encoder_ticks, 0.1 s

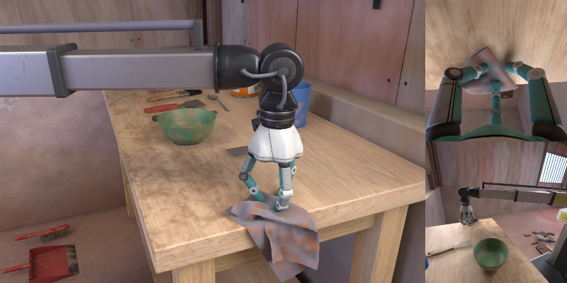R joints 25 231 230 0 -91 11, 866 -375 16, -1 0 -100, 81 -58 -1, 34, tips 0 -25 146, 22 13 147, -21 12 146. Torso joints 661. Camera 575 -876 378, 30 87 -39, 94 -34 -3
2328,231,230,2044,1017,2172,34,0,-25,146,22,13,147,-21,12,146,661

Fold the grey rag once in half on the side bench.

2329,231,230,2046,1020,2170,40,0,-25,147,22,13,147,-28,16,149,661
